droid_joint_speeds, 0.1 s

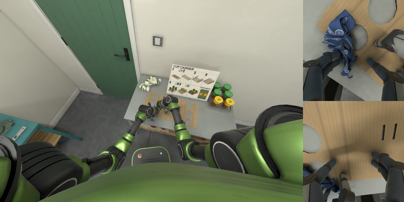R joints -3 1 89 36 -73 110, 494 -139 798, 0 -2 -100, -39 -92 2, 84, tips 0 -51 145, 12 50 146, -12 50 146. L joints -33 2 87 25 -55 128, 457 -53 800, 14 4 -99, 27 -96 0, 64, tips 0 41 145, 12 -40 146, -12 -40 147. Torso joints 695. Base. Head -6 60. Camera 97 -7 1684, 50 -5 -87, -10 -99 0

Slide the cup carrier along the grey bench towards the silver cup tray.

[0.00, 0.00, 0.00, 0.00, 0.00, 0.00, 0.33, 0.000, 0.000, 0.000, 0.000, 0.000, 0.000, 0.000, 0.000, 0.000, 0.00, 0.00, 0.00, 0.00, 0.00, 0.00, 0.54, 0.000, -0.052, 0.000, 0.000, 0.050, 0.003, 0.000, 0.051, 0.001, 0.000, 0.000, 0.000, 0.00, 0.00, 0.00]
